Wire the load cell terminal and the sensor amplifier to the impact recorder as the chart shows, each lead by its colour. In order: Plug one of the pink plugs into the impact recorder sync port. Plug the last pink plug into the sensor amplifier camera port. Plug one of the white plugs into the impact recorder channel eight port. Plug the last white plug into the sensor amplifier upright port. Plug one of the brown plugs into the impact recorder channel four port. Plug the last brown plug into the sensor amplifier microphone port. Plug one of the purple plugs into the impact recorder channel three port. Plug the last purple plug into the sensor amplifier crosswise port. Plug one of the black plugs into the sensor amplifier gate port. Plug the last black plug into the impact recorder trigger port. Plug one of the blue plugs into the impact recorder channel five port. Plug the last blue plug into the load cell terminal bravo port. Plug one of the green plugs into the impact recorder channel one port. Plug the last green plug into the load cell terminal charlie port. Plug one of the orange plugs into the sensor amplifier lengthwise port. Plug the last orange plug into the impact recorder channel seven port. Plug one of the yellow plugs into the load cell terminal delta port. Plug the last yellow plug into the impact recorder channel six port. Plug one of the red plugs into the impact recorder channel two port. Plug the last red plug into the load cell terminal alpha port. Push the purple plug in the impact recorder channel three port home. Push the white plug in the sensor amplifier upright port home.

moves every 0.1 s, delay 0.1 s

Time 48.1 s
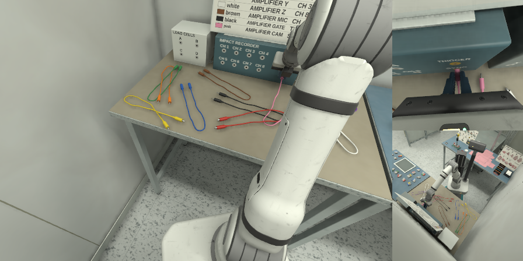C549 R589608417520584550592500462011e545521309 E490549

hold
R500501498499500500511
hold
hold
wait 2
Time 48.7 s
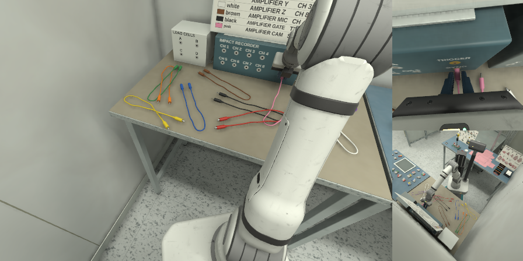C549 R589608416520585549592500462022e545521309 E490549

hold
R498496497
R496491492
R494485482
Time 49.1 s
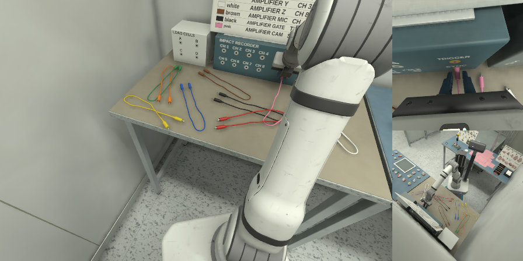C549 R588607415520585549592500462022e544520307 E490549

R492480472500501500500
R492482461500502500500
R494490451499503500500
R498497445498504501500
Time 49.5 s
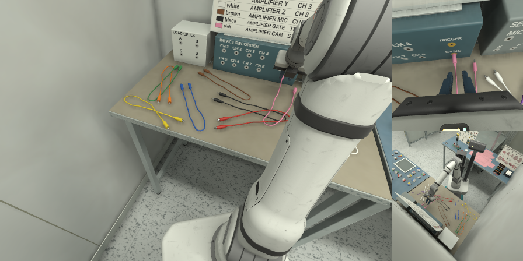C549 R585600398522585548591500459022e538515291 E490549

R501500442498505501500
R504506449498505501500
R505515462498504501500
R505520479498503501500
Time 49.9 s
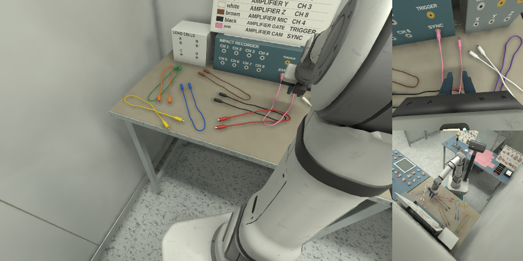C549 R586603377524586545588500453022e533513276 E490549

R505519494
R504513502
R502506503
hold
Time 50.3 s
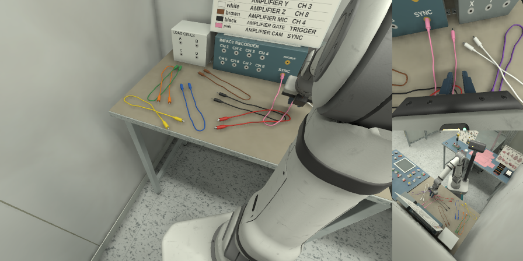C549 R587608376524587544588500452022e534513278 E490549

hold
hold
R500493500
R501485503
R506481514
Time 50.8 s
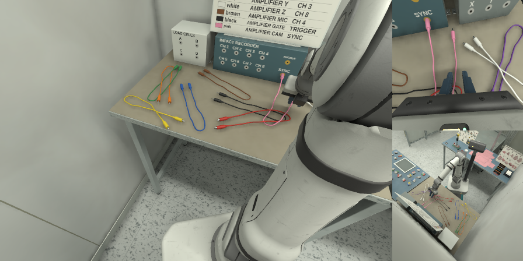C549 R588606376524587544588500452022e534513278 E490549

R513482527
R518490539500501500500
R521498545
R519510540
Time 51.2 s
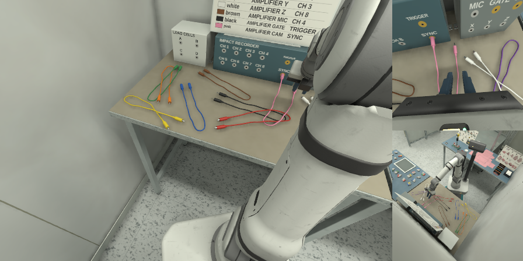C549 R594600389524587544587500451022e540515290 E490549

R515518530
R509518518
R505514510
R502507504
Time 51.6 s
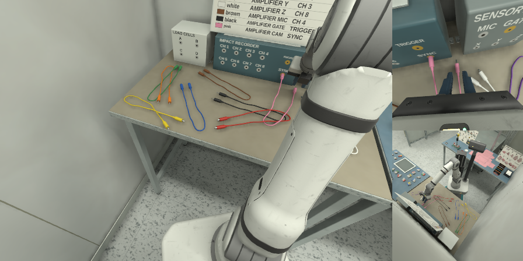C549 R599607401524587544587500451022e546518300 E490549

hold
hold
R500500499
R501501500
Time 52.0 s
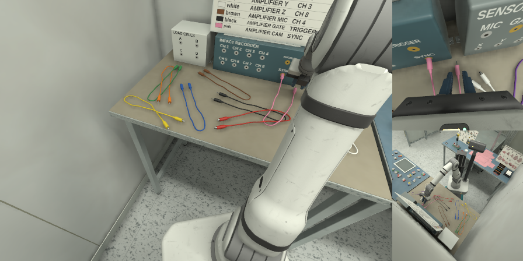C549 R600608401524587544587500451022e546518301 E490549

R502506503500498500500
R503513507500497500500
R504517508500497500500
R503517506500497500500
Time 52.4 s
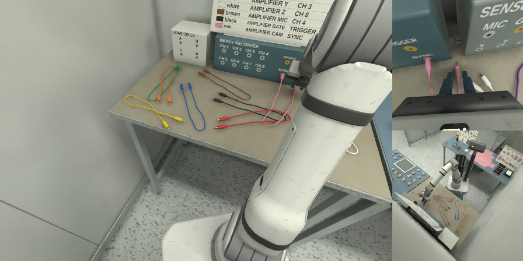C549 R601612403523587544589500454022e548520305 E490549

R502513503
R500510501
R500505501
R500503500500500500478
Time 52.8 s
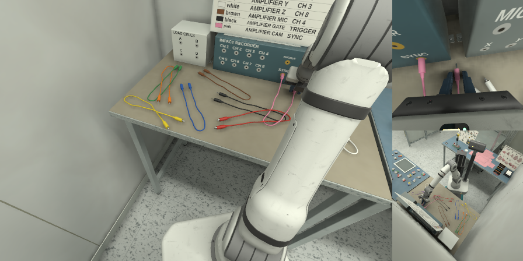C549 R602617404522586545590500456022e549521307 E490549

hold
hold
hold
hold
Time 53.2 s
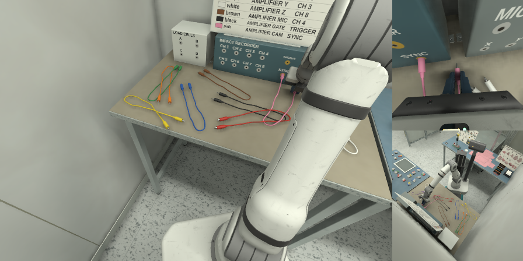C549 R602617404522586545590500456011e549521307 E490549

hold
R499494499
R498483496
R499469489
R502462480
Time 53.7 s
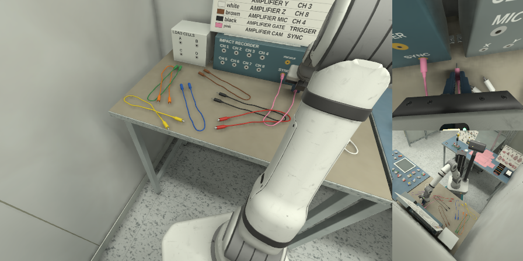C549 R601612403522586545590500456011e547519302 E490549

R510467466500499500500
R520476455500498500500
R533480457500498500500
R543480466500498499500
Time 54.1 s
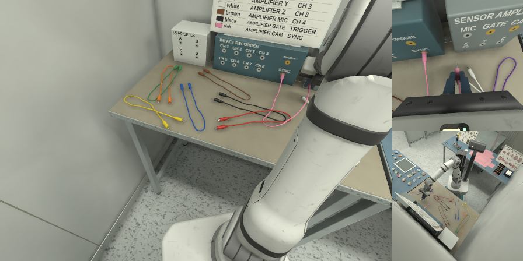C549 R607599388521586546591500458011e544515289 E490549

R551481477500497499500
R554482488
R547493505500499500500
R535503520501499499500
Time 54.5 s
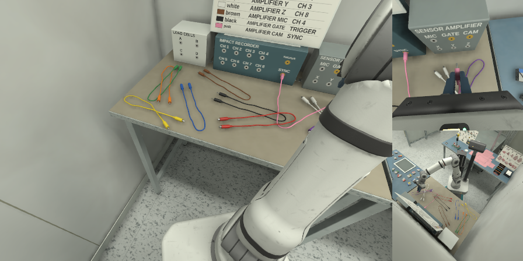C549 R629591379520586547592500461011e553517292 E490549

R521508523
R510507518
R504504510500500500500
hold
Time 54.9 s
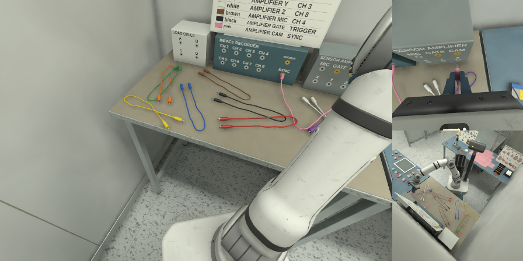C549 R637594388520586548592500461011e559521299 E490549

hold
hold
hold
R503500504
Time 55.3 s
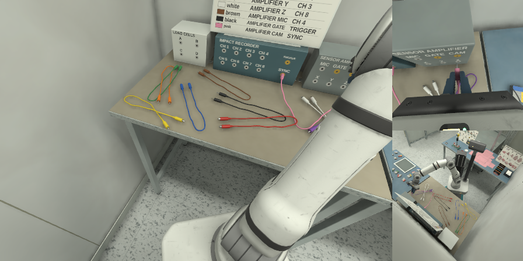C549 R637594388520586548592500461011e559521299 E490549

R506500508
R507500510
R505500509
R503500508
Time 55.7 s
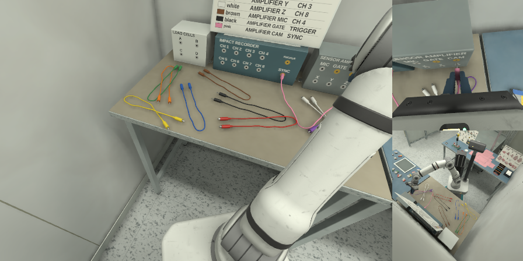C549 R639594391520586547592500461011e562522302 E490549

R503501508
R504501508
R504501509
R504501509
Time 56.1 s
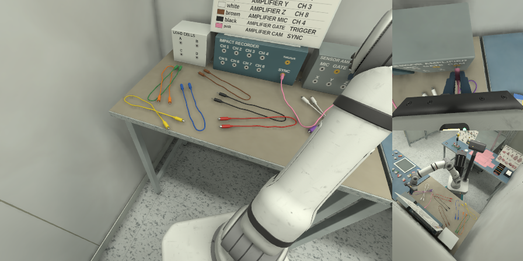C549 R641594394519586547592500462011e564524304 E490549

R505502511
R505502510
R503502506
R501501502
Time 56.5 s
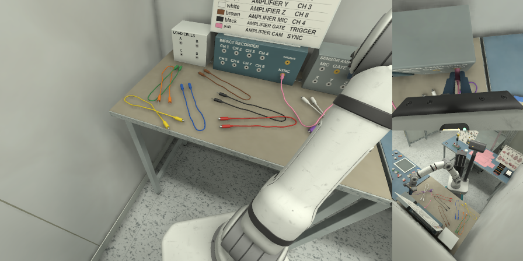C549 R641594396519586547592500462011e565524305 E490549

R500500498
R499500497
hold
hold
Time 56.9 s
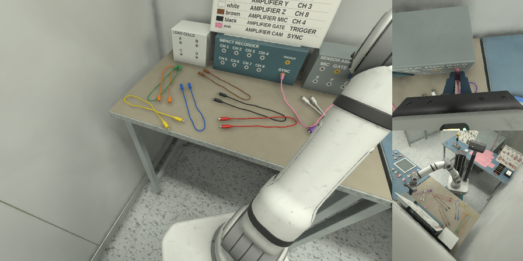C549 R641594395520585548592500461011e563524303 E490549

hold
R499500497500500500511
hold
hold
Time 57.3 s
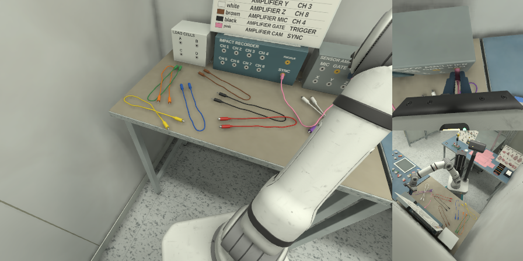C549 R641595395520585548592500461012e563524303 E490549

hold
R500499499
R498493494
R493487487500499500500
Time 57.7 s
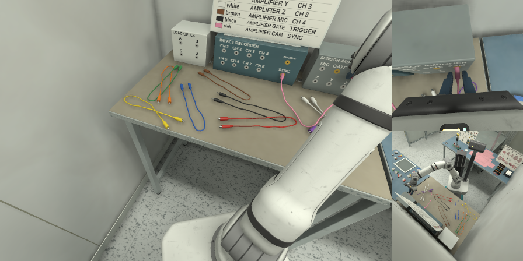C549 R641594394520585548592500461022e562523302 E490549

R481487480499496500500
R470494477499491500500
R459510481499484500500
R454526489499481501500
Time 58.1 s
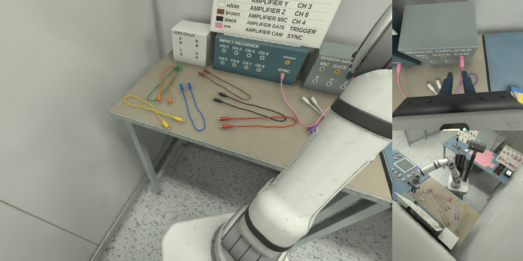C549 R631591385516586549596499471022e554518294 E490549

R460535498498483501500
R470535504499487500500
R484528507499493500500
R495518507
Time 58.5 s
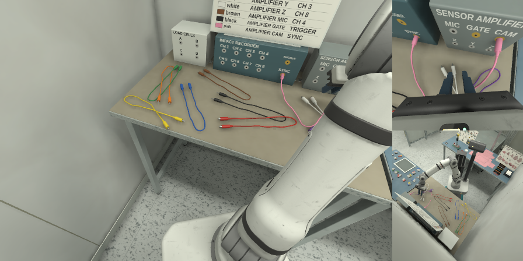C549 R615605385504586550600499493022e553518295 E490549

R500509504500499501500
hold
hold
hold
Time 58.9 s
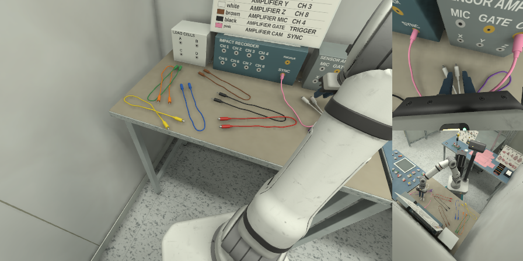C549 R615608386503587550600500494022e554519296 E490549

R499507503500498500500
R499514505500495500500
R499518506500495500500
R499516505500497500500
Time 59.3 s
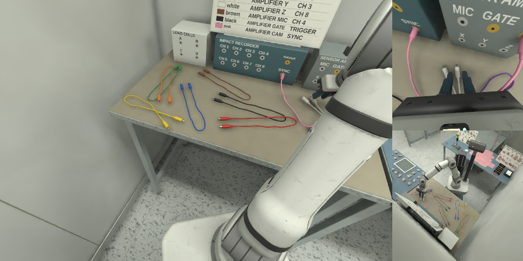C549 R614612388500587550600500499022e557520299 E490549

R499513503
R500510501
hold
R500502500
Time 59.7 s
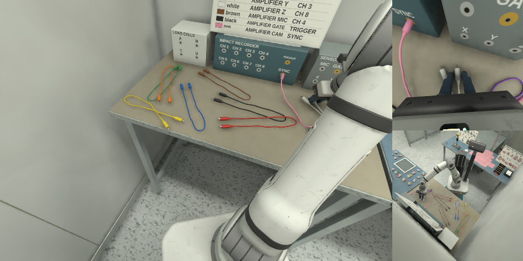C549 R614617389500587550600500501022e558521301 E490549

hold
R500502500500500500478
hold
hold
hold
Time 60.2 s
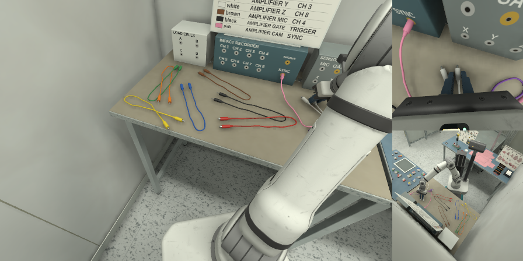C549 R614617389499586550600500501012e558521301 E490549

hold
hold
hold
hold
R501493498
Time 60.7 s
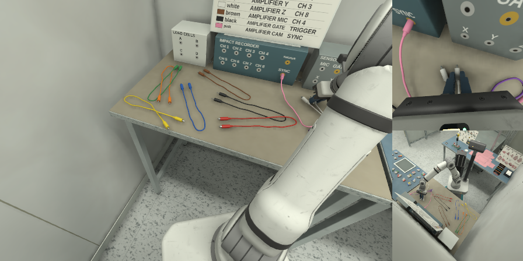C549 R614617389499586550600500501011e558521301 E490549

R500483496
R496468493
R489460492500502500500
R473460494500504500500
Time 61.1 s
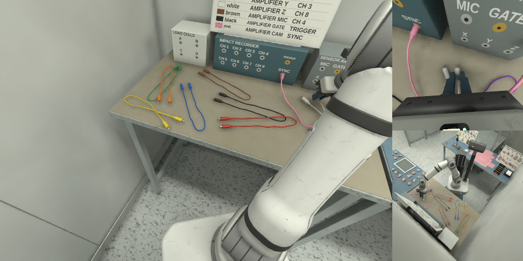C549 R613607387500586550600500500011e552518295 E490549

R458465497500506500500
R449471502500509500500
R446478506500511501500
R445488513500512501500
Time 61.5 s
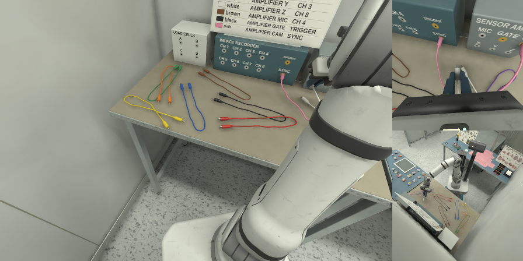C549 R594593387506586550599499488011e538514284 E490549

R446496520501512500500
R449507527501512500500
R454516531501511501500
R461524535501509501500
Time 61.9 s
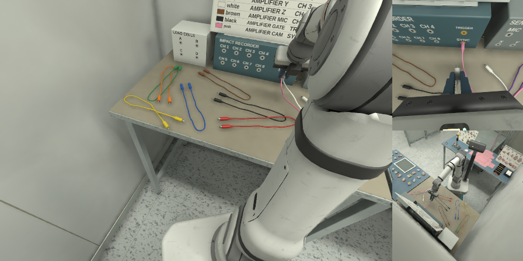C549 R572593396516586549596499471011e535514286 E490549

R470528537501507501500
R484527538501505501500
R496523535500503501500
R503515527
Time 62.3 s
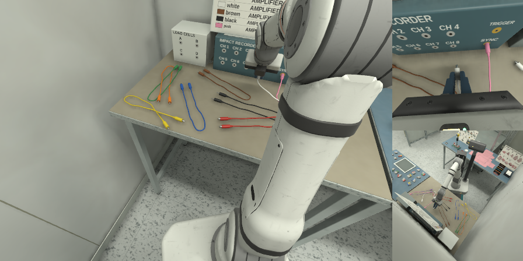C549 R561605412520586547593500462011e536517302 E490549

R506509519
R504504509
hold
hold
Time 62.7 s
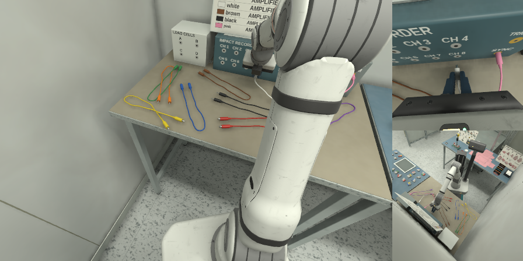C549 R563609419520586547592500462011e537519308 E490549

hold
R504499505
R508498510
R508499511
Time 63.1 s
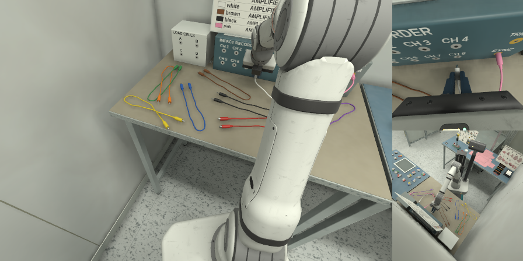C549 R564608421520586547592500462011e537520310 E490549

R505500511501500499500
R504500510
R504501509
R505501510
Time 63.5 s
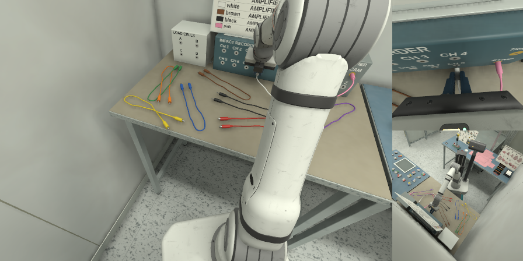C549 R566608425520586547592500462011e538522313 E490549

R505502511
R504502510
R503502507
R502501503
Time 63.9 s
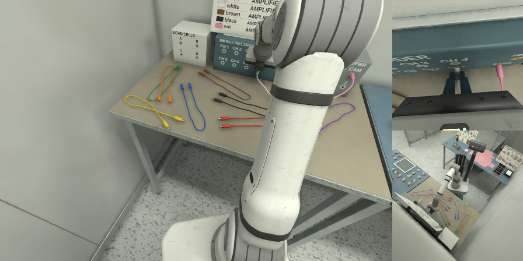C549 R567608426520586546592500462011e539522315 E490549

R500501499
R500500498
hold
hold
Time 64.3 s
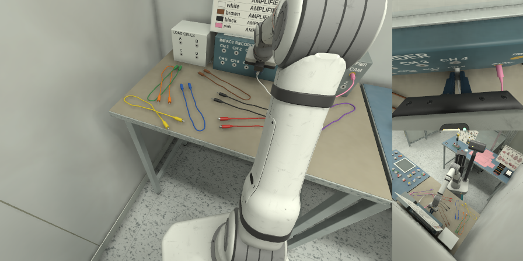C549 R566608425520585548592500462011e538522313 E490549

R500500499499500500511
hold
hold
hold
hold
